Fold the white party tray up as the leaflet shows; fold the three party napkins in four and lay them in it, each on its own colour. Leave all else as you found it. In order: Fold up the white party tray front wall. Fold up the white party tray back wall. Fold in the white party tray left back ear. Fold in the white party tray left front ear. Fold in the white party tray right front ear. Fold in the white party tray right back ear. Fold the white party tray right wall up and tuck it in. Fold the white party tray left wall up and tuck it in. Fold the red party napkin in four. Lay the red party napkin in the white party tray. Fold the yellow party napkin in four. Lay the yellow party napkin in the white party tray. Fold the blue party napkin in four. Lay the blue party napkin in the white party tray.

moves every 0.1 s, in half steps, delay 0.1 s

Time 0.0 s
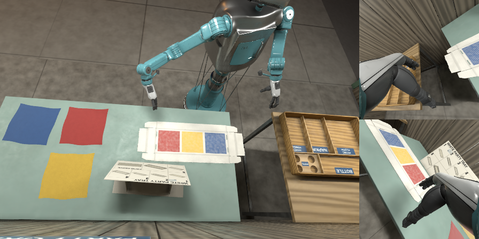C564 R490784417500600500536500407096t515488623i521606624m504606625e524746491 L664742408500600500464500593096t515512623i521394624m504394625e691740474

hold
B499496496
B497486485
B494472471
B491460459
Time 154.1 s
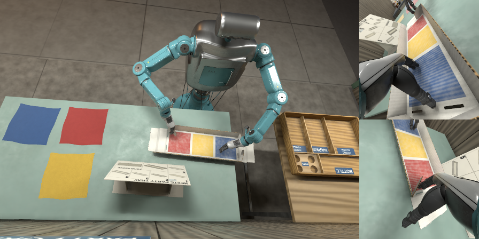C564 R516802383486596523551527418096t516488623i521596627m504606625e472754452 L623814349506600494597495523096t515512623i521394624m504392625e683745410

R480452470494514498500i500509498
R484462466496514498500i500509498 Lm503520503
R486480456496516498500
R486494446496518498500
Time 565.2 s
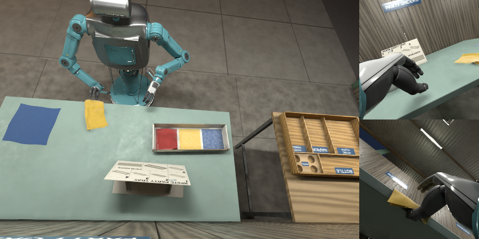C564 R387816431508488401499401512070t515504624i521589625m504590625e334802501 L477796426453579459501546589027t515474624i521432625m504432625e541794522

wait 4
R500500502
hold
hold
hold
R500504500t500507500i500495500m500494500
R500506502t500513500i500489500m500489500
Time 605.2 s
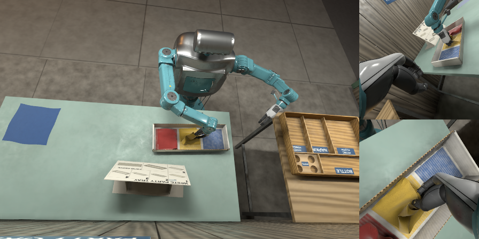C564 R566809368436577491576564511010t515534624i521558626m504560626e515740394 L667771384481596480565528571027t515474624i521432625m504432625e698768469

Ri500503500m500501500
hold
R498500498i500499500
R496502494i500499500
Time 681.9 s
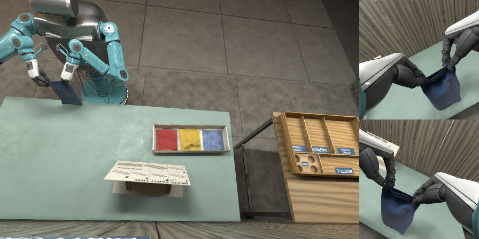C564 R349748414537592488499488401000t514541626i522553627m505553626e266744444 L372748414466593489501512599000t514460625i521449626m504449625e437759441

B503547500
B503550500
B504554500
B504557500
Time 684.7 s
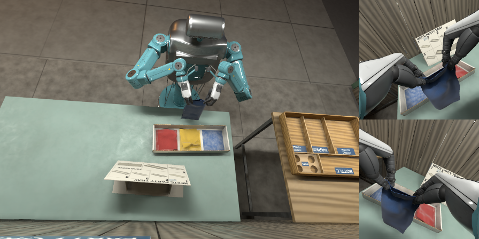C564 R550748399537592488499488401000t514541626i522553627m505553626e465744429 L573748399466593489501512599000t514460625i521449626m504449625e636759425

B503548500
B503544500
B503541500
B503537500
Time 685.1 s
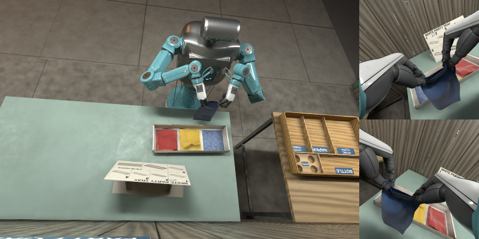C564 R570748397537592488499488401000t514541626i522553627m505553626e486744427 L593748397466593489501512599000t514460625i521449626m504449625e658759423

B502532500
B502528500
B502523500
B501519500
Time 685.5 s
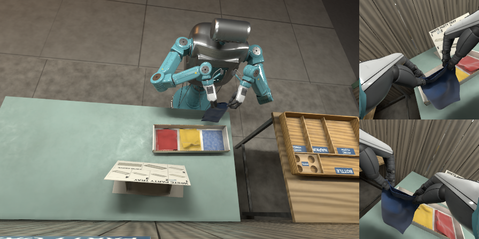C564 R584748396537592488499488401000t514541626i522553627m505553626e501744426 L607748396466593489501512599000t514460625i521449626m504449625e672759422

B501515501
B501510500
B500505500
hold
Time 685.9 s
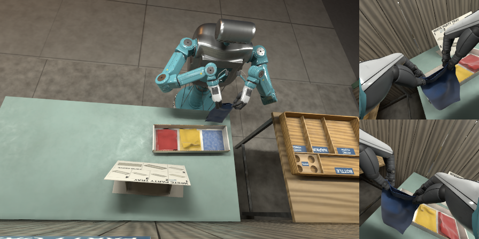C564 R590748395537592488499488401000t514541626i522553627m505553626e508744425 L613748396466593489501512599000t514460625i521449626m504449625e679759422

hold
hold
hold
hold
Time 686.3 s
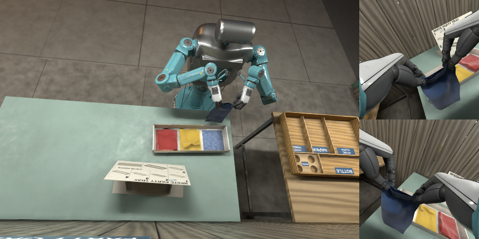C564 R589748396537592488499488401000t514541626i522553627m505553626e508744426 L612748396466593489501512599000t514460625i521449626m504449625e679759422

hold
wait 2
R500500498 L500500498
R498500488 L496500490
R494502476500498500500 L494502478500498500500e506488498
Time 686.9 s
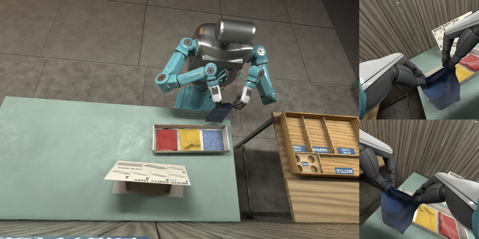C564 R589748395537592488499488401000t514541626i522553627m505553626e508744425 L612748396466593489501512599000t514460625i521449626m504449625e679759422

R490506462502496500500 L490508464502496500500e514480498
R490510452502496500500 L488512454502494500500e516476500
R492512448502496500500 L490514450e514480500
R496514450502496500500 L496514450502496502500e508490500
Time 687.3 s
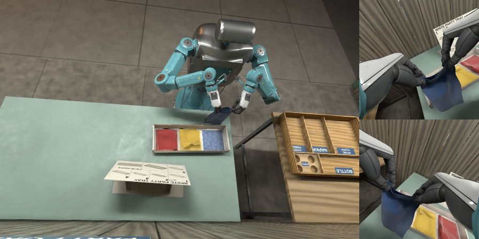C564 R588750387537592490501489401000t514541626i522553627m505553626e507745426 L610749388467594489498511599000t514460625i521449626m504449624e681755422

R500520452 L500520450e504504502
R502522454502498500500 L500526450
R502526454 L502530454500500500500
R502530454 L504530454502500500500
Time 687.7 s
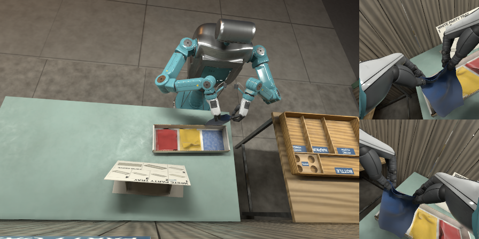C564 R587754377537592493504491400000t514541626i522553627m505553626e507748426 L610754377466594490497509600000t514460625i521449626m504449624e682755422

R500532454500502500500 L504530454
R500532456502502500500 L502530456
R500532458 L500532458500500500500
R502534456 L500534460502500500500
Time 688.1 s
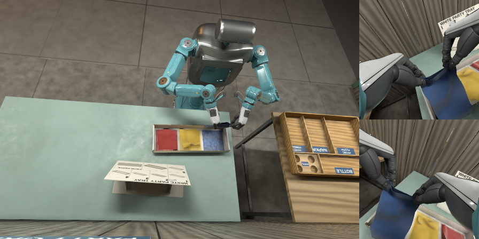C564 R588761367537593494503492400000t514541626i522553627m505553626e510751426 L610760368466594491497508600000t514460625i521449626m504449624e682757422

R500534456500500500500 L502536460
R502534458 L504536460
R502536460 L504536460
R502538458 L504536462
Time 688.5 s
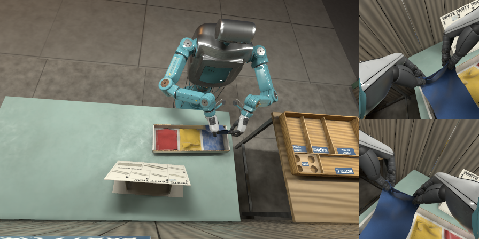C564 R588768358537593495503493400000t514541626i522553627m505553626e513753425 L611768359466594492497507600000t514460625i521449626m504449624e680760423

R502538458 L502538462
R502538460 L502538464500500500500
R500540464 L500540464
R500538466 L500538466
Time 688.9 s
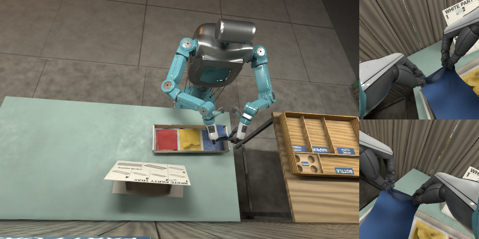C564 R588776350537593495503493400000t514541626i522553627m505553626e517756424 L611776351466594493497507600000t514460625i521449626m504449624e678762423

R500530472 L502530470
R500522478500500500500 L502522478
R498512488 L502512488
hold
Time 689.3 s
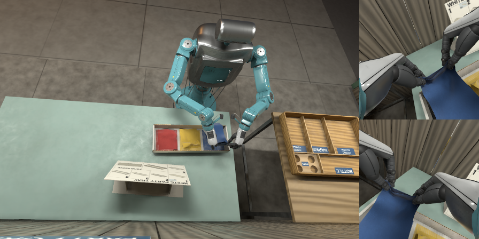C564 R588782344537593495504493400000t514541626i522553627m505553626e520758423 L611782346466594493497507600000t514460625i521449626m504449625e676764423

hold
hold
hold
L500500500
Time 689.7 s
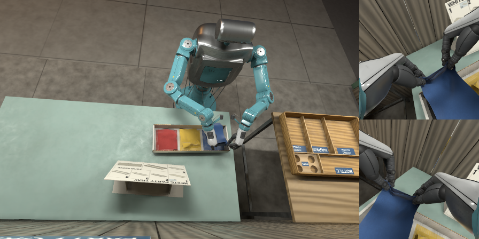C564 R588782344537593495503493400000t514541626i522553627m505553626e521758423 L611782346466594492497507600000t514460625i521449626m504449625e676764423

hold
R500500500
hold
R500502500
R500506496 L500506496
R500512492 L500514492
R500520488 L500522488
R500524484e506500498 L500524484
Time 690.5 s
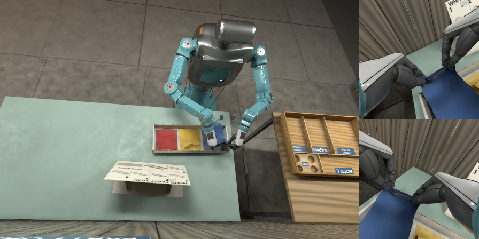C564 R588783344537593495503493400000t514541626i522553627m505553626e521759423 L611783345466594493497507600000t514460625i521449626m504449625e675764423

R500522482 L502526480
R500520482 L500524480
R500520480 L500522480
R500520478 L502520480
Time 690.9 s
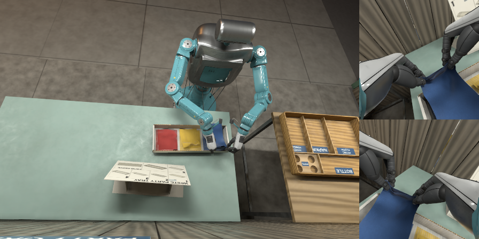C564 R588788340537593495503493400000t514541626i522553627m505553626e523759423 L611788341466594493497507600000t514460625i521449626m504449625e673765423

R500518476 L502518478
R500514476 L502514476
R500510478 L502510478
R500506484 L502506484
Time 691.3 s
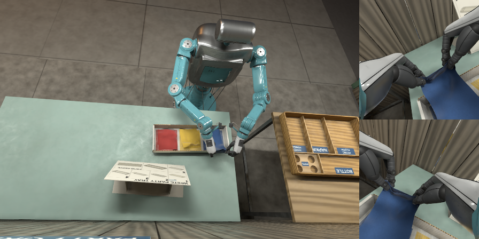C564 R588792335537593495504493400000t514541626i522553627m505553626e528759422 L611792336466594493497507600000t514460625i521449626m504449625e670765422

R498504490 L500502492
hold
R500500500
hold
